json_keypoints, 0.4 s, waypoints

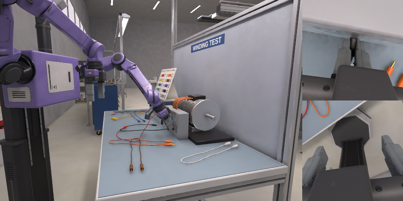R 352 -77 258, 0 0 -100, 0 -100 0, 94. L 678 162 56, 45 19 -87, 39 -92 0, 11. Base. Camera 708 -796 351, -14 98 -14, 99 14 -1
{"right": {"points": [351.9, -77.3, 378.0, 351.6, -20.3, 258.0, 351.7, -134.3, 258.0]}, "left": {"points": [623.4, 139.2, 160.5, 683.8, 148.0, 56.0, 671.7, 176.6, 56.1]}, "base": [0.0, 0.0, 0.000]}

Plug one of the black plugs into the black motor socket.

{"right": {"points": [350.2, -77.6, 378.7, 350.2, -20.5, 258.7, 350.3, -134.5, 258.6]}, "left": {"points": [621.4, 138.2, 161.6, 679.5, 151.9, 57.1, 671.6, 170.6, 57.1]}}
